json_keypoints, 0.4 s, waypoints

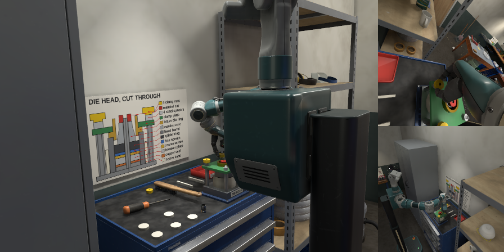R 512 -384 156, 1 0 -100, -48 -88 0, 12, tips 13 28 124, 15 65 125, 7 45 62, -10 42 56, -22 42 51. Base. Camera -296 634 496, 69 -70 -16, -72 -70 -4
{"arm": {"points": [511.2, -383.3, 275.7, 519.7, -369.6, 155.7, 504.4, -397.4, 155.6], "thumb": [13.3, 28.2, 123.8], "index": [15.0, 65.3, 125.1], "middle": [6.9, 44.6, 62.4], "ring": [-10.1, 42.4, 56.2], "little": [-22.0, 41.9, 50.8]}, "base": [0.0, 0.0, 0.000]}

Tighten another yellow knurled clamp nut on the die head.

{"arm": {"points": [511.9, -384.2, 274.6, 518.9, -368.3, 154.7, 504.5, -399.3, 154.6], "thumb": [13.5, 25.8, 123.8], "index": [15.3, 66.3, 125.1], "middle": [6.8, 44.7, 62.4], "ring": [-10.5, 41.8, 56.8], "little": [-21.4, 41.5, 51.0]}, "base": [-0.1, -0.1, 0.000]}
